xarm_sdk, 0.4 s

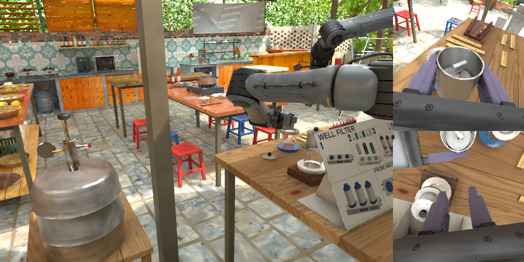R 559 -94 1090, 13 5 -99, 51 -86 2, 32. L 649 -60 999, 42 -87 -26, -90 -43 0, 60. Base. Camera -286 798 1354, 87 -38 -32, -41 -91 -3
right.set_servo_cartesian([558.5, -94.3, 1089.9, 178.8, -7.7, 30.7])
right.set_gripper_position(288)
left.set_servo_cartesian([648.7, -60.4, 999.5, 179.1, -75.0, -63.5])
left.set_gripper_position(543)
base.move(0.0, 0.0, 0.0)

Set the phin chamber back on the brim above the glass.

right.set_servo_cartesian([529.1, -116.0, 1087.3, 179.9, -19.2, 16.0])
right.set_gripper_position(378)
left.set_servo_cartesian([703.9, -43.1, 971.7, 180.3, -75.0, -47.2])
left.set_gripper_position(457)
base.move(0.0, 0.1, 0.0)
